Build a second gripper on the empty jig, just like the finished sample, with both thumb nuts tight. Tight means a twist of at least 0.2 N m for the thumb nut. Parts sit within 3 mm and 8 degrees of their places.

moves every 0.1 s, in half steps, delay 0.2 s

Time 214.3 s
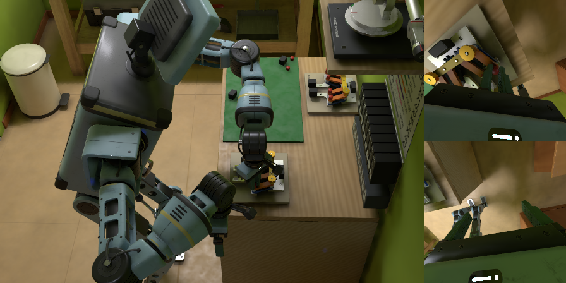C550 R489838450500600500494500400110e430799404 L516876518500600500426500433014e512806594

L500506500502500499508
hold
hold
L500496500
L501476502
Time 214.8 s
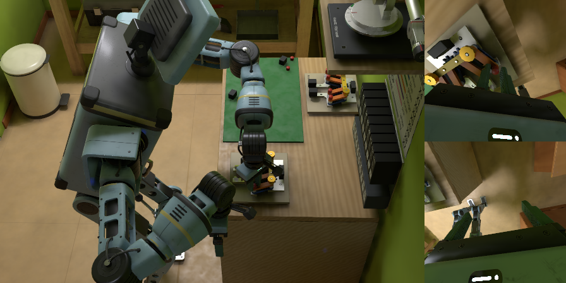C550 R489838450500600500494500400110e430799404 L516877518501600500426501433022e511806594

L501454508
L504452542500494500500
L510462580498488501504
L515484609499486503500
L515500619501484502500e504486613
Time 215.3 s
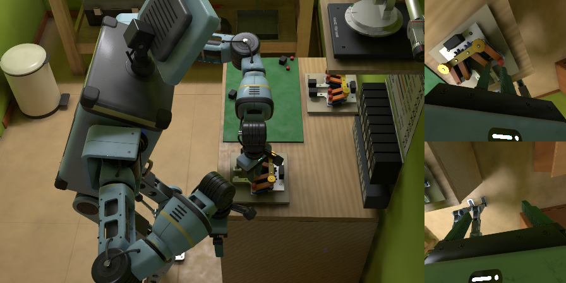C550 R489838450500600500494500400110e429799404 L516868524501600500428501431023e513802598

L515508624503484501500
L516506623500484500500
L516508621500484500500
L516508621501484502500
L517508619503484501500e461496605
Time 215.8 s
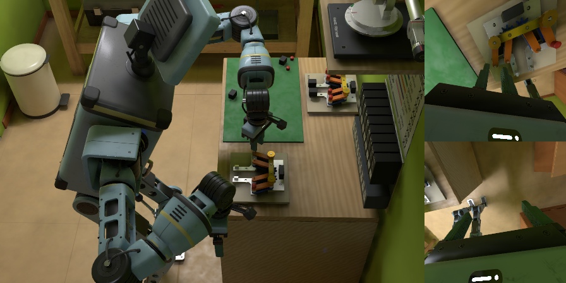C550 R489838450500600500494500400110e429799404 L520868557501600499439500421026e512799629

L517508619502484499500e454494599
L517506619500484500500e447498596
L516506621501484502500e441500592
L516508621501482502500e437502583
L516510621500482500500e431504579
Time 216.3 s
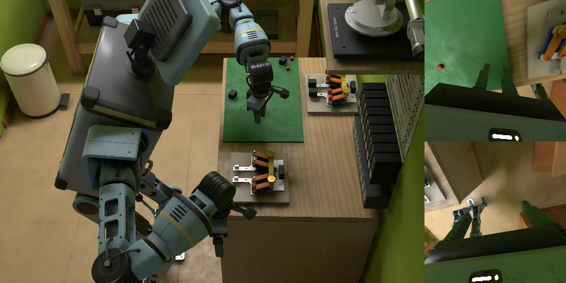C550 R489838450500600500494500400110e430799404 L525870590500600499451500413026e500798658

L516508621502484499500e433504567
L516510617503486501500e437504557
L515522600500486500500e450506540
L512534575500488500500e462512529
L506540541e485516511
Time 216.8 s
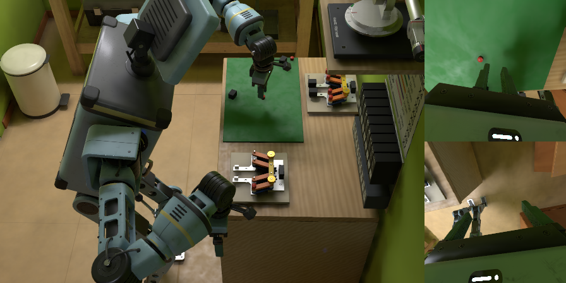C550 R489838450500600500494500400110e429799404 L528872619500600500464500407026e482799678

L502540514
L501526502
hold
hold
hold
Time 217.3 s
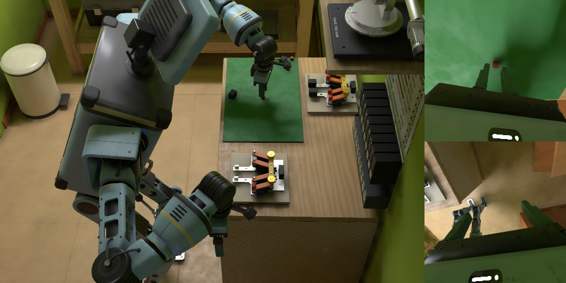C550 R489838450500600500494500400110e429799404 L530881630500600500469500405026e478803681

L501512497
L501526497
L500530500
L500526500
hold
L498504501
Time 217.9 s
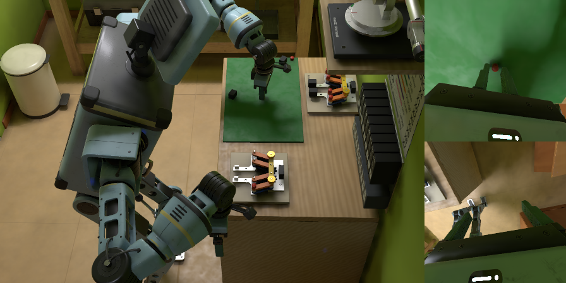C550 R489838450500600500494500400110e430799404 L530885630500600500469500405026e479804681

L500500500
L500500500500500500474
hold
hold
hold
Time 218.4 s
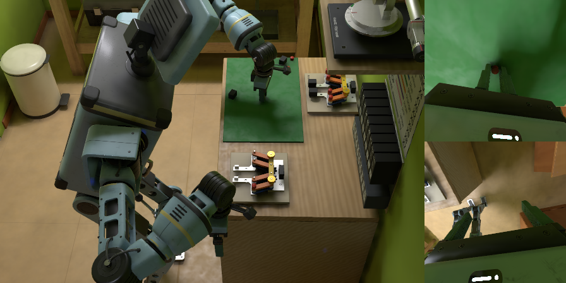C550 R489838450500600500494500400110e430799404 L530888629500600500469500405015e479805680

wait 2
L501478491
L498456475500504500500
L491454437500510500500
L485466402500514500500e547484463
L485474385500516500500e562486446
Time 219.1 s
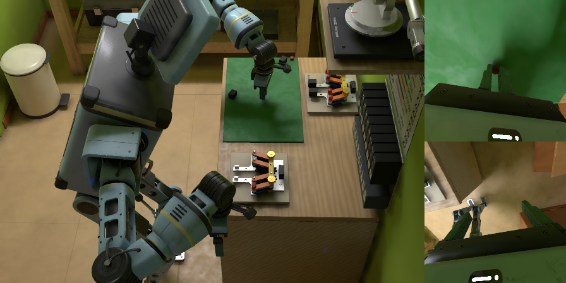C550 R489838451500600500494500400110e430799404 L530884628500600500469500405014e479803680

L483478381500518500500e565492436
L483478380500518500500e565494427
L483478380500518500500e564494419
L483480380500518500500e560494410
L483480380500518500500e554494406
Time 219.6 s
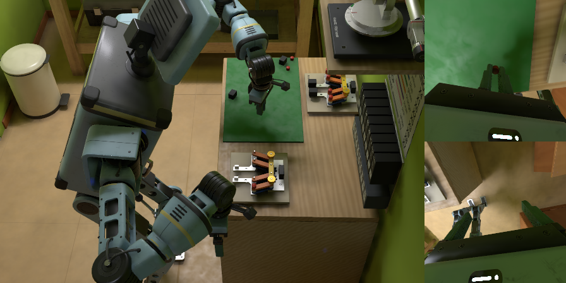C550 R489838450500600500494500400110e430799404 L526875597500600500454500411014e495801665

L483478380498518501500e548492398
L483480380498518501500
L484476379500518500500
L484476379500518500500
L483478381498518501500
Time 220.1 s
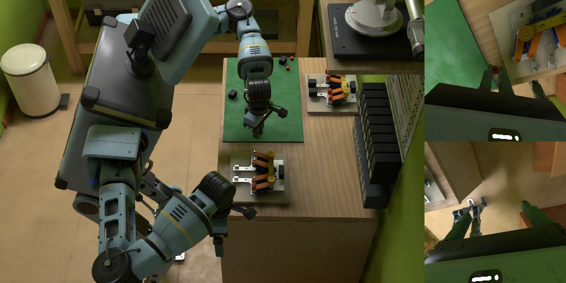C550 R489838450500600500494500400110e430799404 L521869564500600500439500420014e510799639

L483484386497516499500
L484496398499514498500
L488512418500512500500
L493526453
L498532486497502499500e498512486
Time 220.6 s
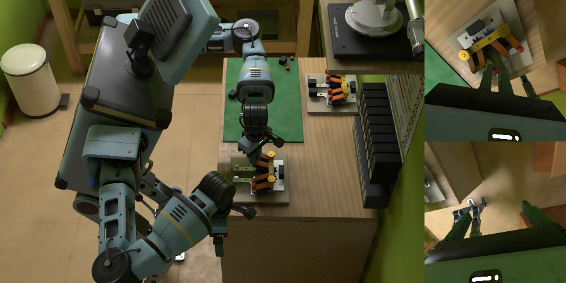C550 R489838450500600500494500400110e430799404 L517865533500600500428500431014e514799609

L500532500
L501526502
L500516500
hold
hold
